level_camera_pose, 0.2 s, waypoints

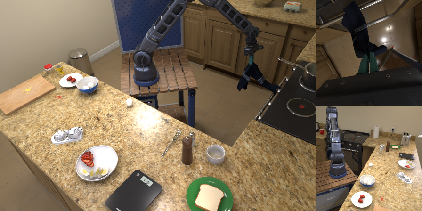R 584 1004 1522, 14 98 -13, -71 1 -70, 5. Camera 1965, -5 67 74, 100 8 0
R646751631514598487429501430005

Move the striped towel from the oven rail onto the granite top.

R630748625506600494421501438006
